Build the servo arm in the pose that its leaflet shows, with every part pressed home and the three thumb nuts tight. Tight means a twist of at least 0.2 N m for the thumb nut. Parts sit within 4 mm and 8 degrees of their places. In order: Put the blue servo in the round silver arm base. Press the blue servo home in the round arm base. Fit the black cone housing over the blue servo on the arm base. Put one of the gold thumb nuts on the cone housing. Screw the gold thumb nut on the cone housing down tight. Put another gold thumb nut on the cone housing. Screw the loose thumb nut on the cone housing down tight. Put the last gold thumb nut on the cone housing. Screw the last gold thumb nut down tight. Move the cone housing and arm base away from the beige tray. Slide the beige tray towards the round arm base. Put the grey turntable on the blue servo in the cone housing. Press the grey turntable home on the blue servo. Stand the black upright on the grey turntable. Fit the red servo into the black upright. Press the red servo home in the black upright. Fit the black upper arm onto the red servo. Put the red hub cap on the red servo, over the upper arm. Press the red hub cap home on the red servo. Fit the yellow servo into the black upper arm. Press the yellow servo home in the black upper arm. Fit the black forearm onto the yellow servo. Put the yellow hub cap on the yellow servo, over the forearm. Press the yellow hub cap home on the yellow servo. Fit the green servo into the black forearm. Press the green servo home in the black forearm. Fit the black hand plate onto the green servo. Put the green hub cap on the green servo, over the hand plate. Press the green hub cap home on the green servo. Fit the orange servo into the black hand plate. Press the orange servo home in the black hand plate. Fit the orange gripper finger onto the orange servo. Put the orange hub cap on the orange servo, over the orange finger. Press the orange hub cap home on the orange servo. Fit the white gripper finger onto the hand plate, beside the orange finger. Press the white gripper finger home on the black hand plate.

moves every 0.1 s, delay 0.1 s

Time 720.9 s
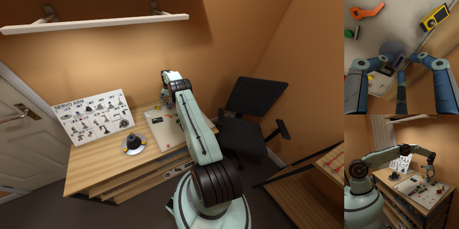C547 R483670441500600500455500589038t500473646i524513647m476513647e502580360 E452548

R500503500
hold
hold
Rt500504500i496498500m505498500
hold
Rt500504500i495498500m505498500
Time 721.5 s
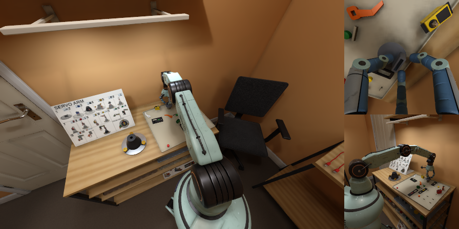C547 R483671441500600500455500589034t500475646i522512647m479512647e502581360 E452548

Rt500504500i496498500m505497500
Rt500504500i496498500m504497500
Rt500504500i496497500m505497500
Rt500504500i496497500m505497500
Rt500504500i495497500m505497500
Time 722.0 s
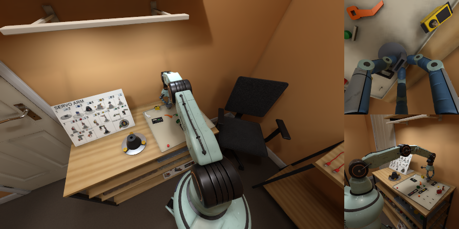C547 R483671441500600500455500589020t500481646i516509647m485509647e502581360 E452548

Rt500499500i495497500m501499500
Ri494497499
Rt500504499i497498498m504497498
Rt500508498i494496496m509495496
Rt500511496i491494494m512493494
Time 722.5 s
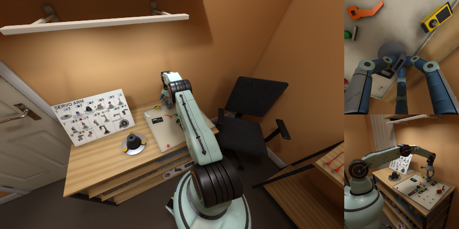C547 R483671441500600500455500589015t500481647i511507647m488507647e502581360 E452548

Ri490493494m511492494
Rm508493495
Ri494494496m506493496
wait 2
R500499500t500510495i495493496m505492495
R500496500
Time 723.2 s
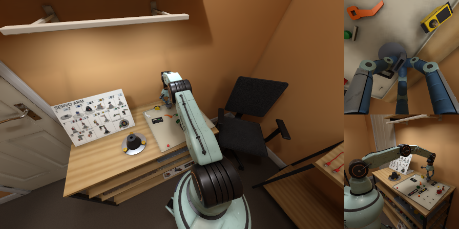C547 R483671441500600500455500589009t500482647i508507645m492507646e502581360 E452548

R500490500
R500484500t500510496i494494496m508494495
R500479500
R499474498
R495474492
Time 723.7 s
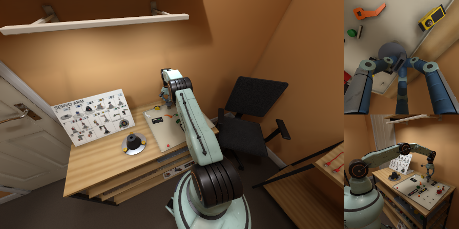C547 R483664441500600500455500589009t500482647i508506645m493507645e502577359 E452548

R489478484
R482482475499501500500
R478488467m506493496
R474492461499500499500
R472493459499500499500
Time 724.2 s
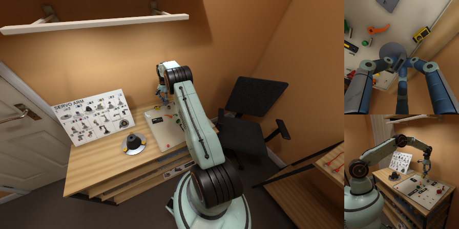C547 R476653430500600500455500590009t500482647i508506645m493507645e499560352 E452548

R471494458498501500500
R472494458498501500500
R472494457
R472494458499501500500
R471494459498501500500
